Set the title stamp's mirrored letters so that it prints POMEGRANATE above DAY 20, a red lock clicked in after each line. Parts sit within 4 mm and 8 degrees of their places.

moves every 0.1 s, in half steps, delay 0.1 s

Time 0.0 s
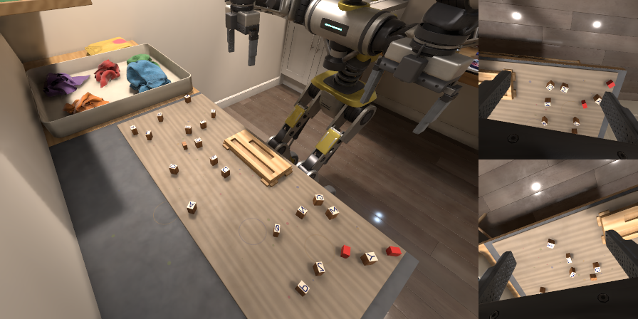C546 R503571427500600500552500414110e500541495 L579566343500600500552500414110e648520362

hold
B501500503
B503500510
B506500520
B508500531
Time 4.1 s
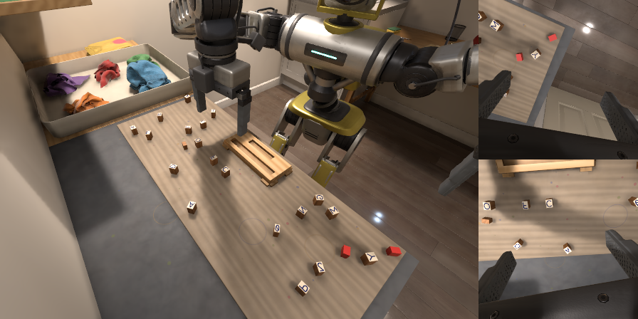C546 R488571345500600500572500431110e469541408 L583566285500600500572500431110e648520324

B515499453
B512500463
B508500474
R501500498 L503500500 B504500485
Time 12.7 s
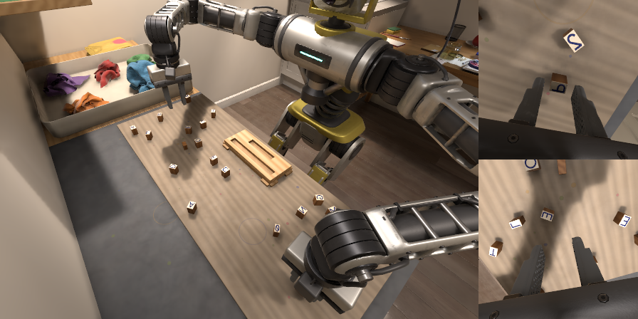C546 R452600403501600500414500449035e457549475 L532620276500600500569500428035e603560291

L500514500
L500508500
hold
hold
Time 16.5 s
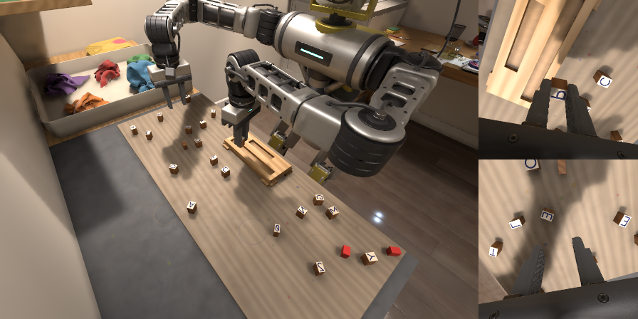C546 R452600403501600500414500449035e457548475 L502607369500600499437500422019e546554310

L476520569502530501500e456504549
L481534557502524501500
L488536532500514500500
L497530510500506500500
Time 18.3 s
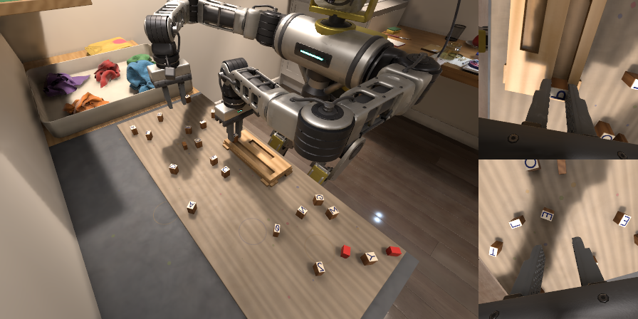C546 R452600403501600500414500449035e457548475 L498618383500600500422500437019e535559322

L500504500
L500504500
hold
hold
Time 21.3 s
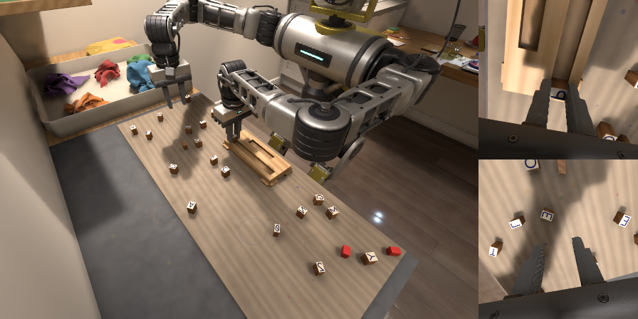C546 R452600403501600500414500449035e457548475 L497619384500600500422500437020e535560322

L503474500
L509464489500508500500
L520462480500518500500
L530470468500526500500
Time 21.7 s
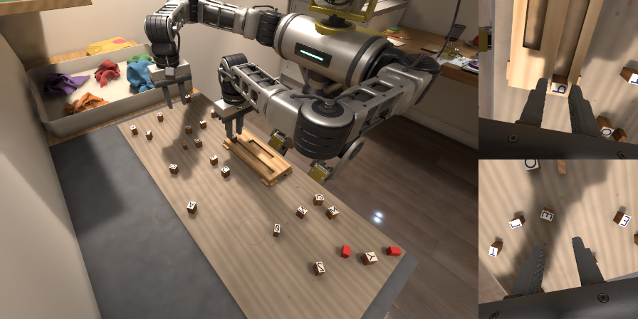C546 R451600403501600500414500449035e457548475 L498614383500600500420500439027e535558321

L538484461500532500500
L541494458500536500500
R501500498 L542498457498536499500
R510506488 L542500457498536499500
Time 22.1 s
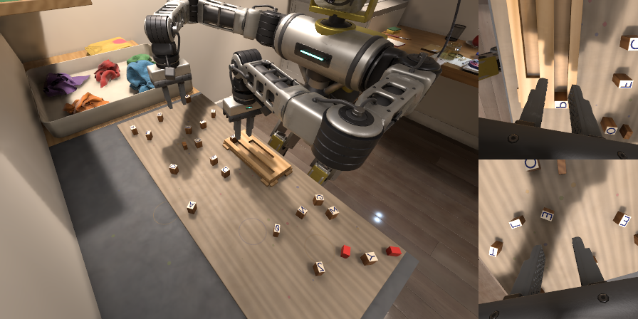C546 R452600403501600500414500449035e457548475 L506610375499600500409499460027e543556313

R521512476500500500503 L542500457500536500500
R535520462 L542500457501536498500
R544526451500500500494 L542502457500534497504
R545530447 L542502457498534499500
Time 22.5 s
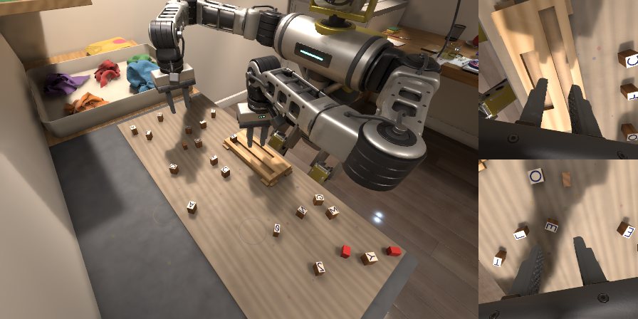C546 R456602398501600500414500449038e456549470 L515609366499600500401499486027e553556304

R545530447 L542500457500536500500e558494468
R544530448 L542498457500536500500
R540532456 L542500457500536500500
R523532473 L541502458498536499500
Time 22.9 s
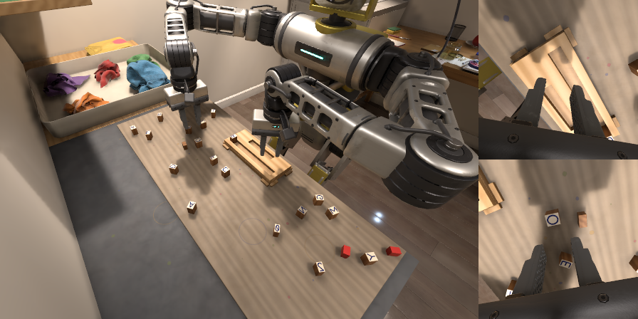C546 R466609386501600500414501449032e454550457 L524609356499600500401499513031e566556297

R509524489 L541500458498534499500
R501514498 L541500458500534500503
L542500457500536500500
L540500456500536500496
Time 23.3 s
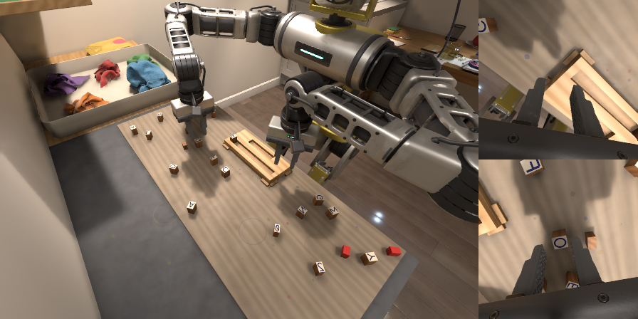C546 R469614382501600500414501449032e453552452 L533610347500600500408499539034e581557292

L542500457500536500500
L543500458498536499500
L542500457498536499500
L542500457500536500500
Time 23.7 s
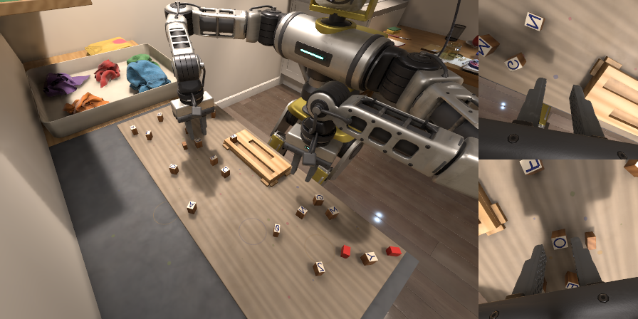C546 R469614382501600500414501449032e453552453 L543610337500600500422500563030e598557291

L545500457500534500500
L543502458500536500500
L541504458498536499500
L541508458498536499500
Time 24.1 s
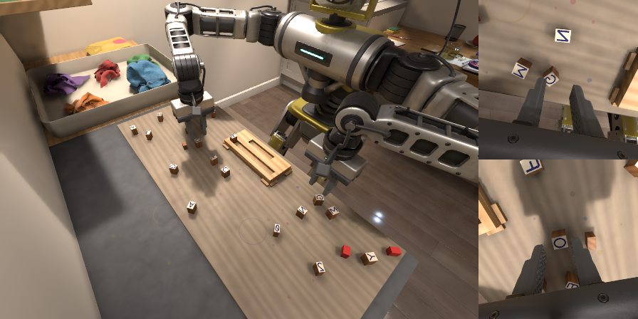C546 R469614382501600500414501449032e453552453 L552610327499600501442499581030e616557293

L539512460500534500500
L526518472500524500500
L512522486500512500500
L504516495
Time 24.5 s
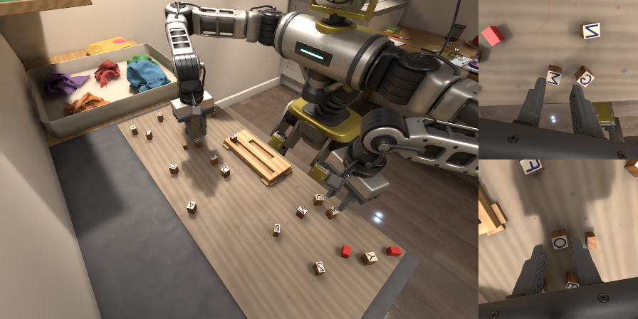C546 R469614382501600500414500449032e453552453 L560612319500600500462499593030e629558298

hold
hold
hold
R500512500
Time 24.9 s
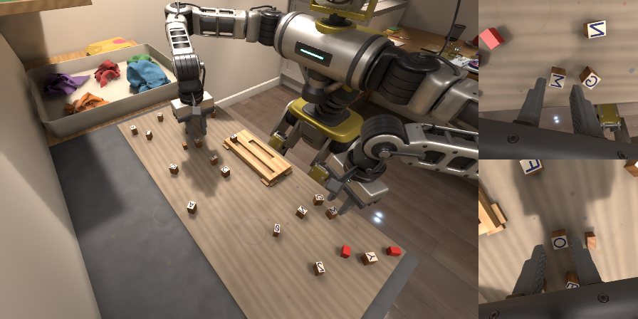C546 R469614382501600500414500449032e453552453 L560614319500600500464499593030e630558299

R498526499
R497532500
R499530502
R500522500
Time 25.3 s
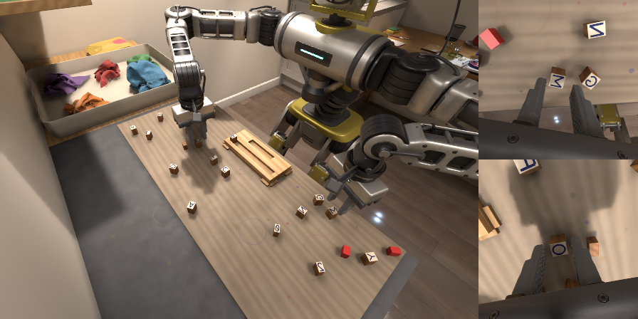C546 R469620382501600500414501449032e453555452 L560614319500600500464500593030e630558299

R500516500
hold
hold
R500498500502500501468
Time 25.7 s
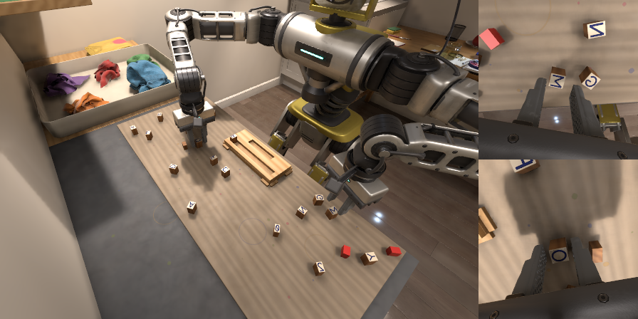C546 R469623382501600500414501449032e453556452 L560614319500600500464500593030e630558299

hold
hold
hold
hold
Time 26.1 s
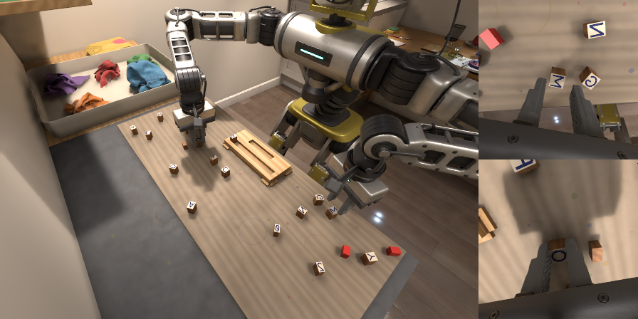C546 R469622382500600501414500449019e453556452 L560614319500600500464500593030e630558299

hold
R500488500
R501474498
R501460498
R504452501e502472504
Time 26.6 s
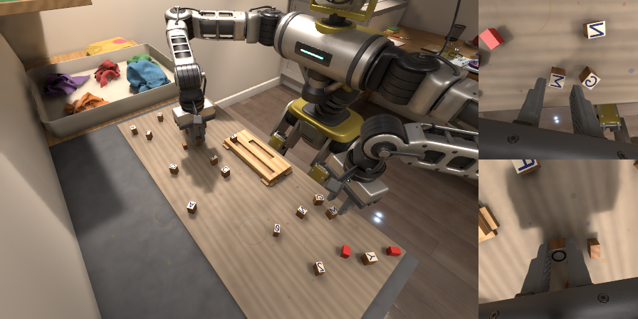C546 R469619382500600500414500449019e453555452 L560614319500600500464500593030e630558299

R521450500500498500500
R542456496500494500500
R566470493500492500500
R585486493500490500500
